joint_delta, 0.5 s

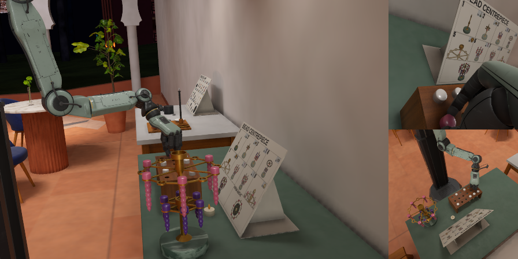R joints -21 5 86 -36 -77 71, 571 73 137, 2 -2 -100, 70 -72 2, 9, tips 19 35 149, 21 72 150, 8 53 81, -13 49 72. Torso joints 819. Camera 400 -1418 594, 17 96 -23, 98 -19 -5

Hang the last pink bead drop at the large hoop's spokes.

R498497528501479486491t501507499i501493498m500500497r500501497
